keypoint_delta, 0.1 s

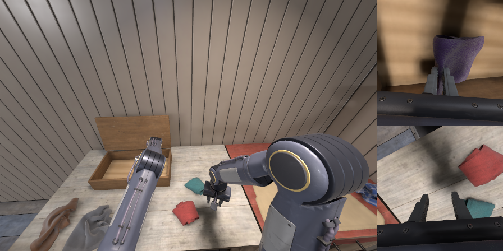R 123 643 295, 0 100 0, -96 0 27, 42. L -264 720 602, -29 95 15, -96 -27 -11, 9. Base. Camera 795, 0 56 83, 100 0 0

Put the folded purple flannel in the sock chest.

R500500500 L518511502505501501496499500 B500500500
